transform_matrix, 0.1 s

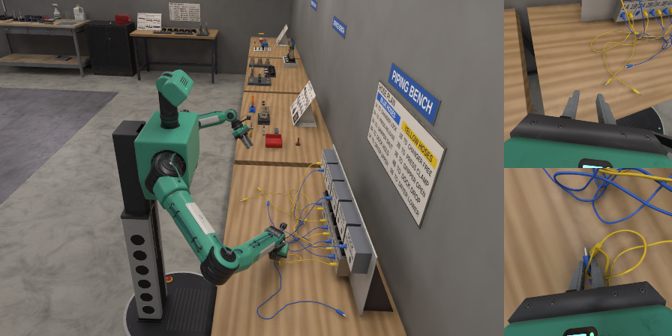R 520 -173 25, 12 40 -91, 96 -28 0, 13. L 381 552 218, 56 -27 -79, -44 -90 0, 33. Base. Camera 390 -1401 1184, 0 87 -50, 100 1 3
right matrix: 0.258 0.959 0.117 0.520 0.869 -0.284 0.405 -0.173 0.421 -0.003 -0.907 0.025; gripper: 0.013
left matrix: 0.708 -0.436 0.556 0.381 -0.342 -0.900 -0.270 0.552 0.618 0.001 -0.786 0.218; gripper: 0.033
base: 0.000 0.000 0.000

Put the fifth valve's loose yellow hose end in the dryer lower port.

right matrix: 0.246 0.962 0.114 0.520 0.872 -0.272 0.407 -0.172 0.423 0.000 -0.906 0.017; gripper: 0.000
left matrix: 0.708 -0.436 0.556 0.382 -0.341 -0.900 -0.272 0.554 0.618 0.003 -0.786 0.217
base: 0.000 0.000 0.001
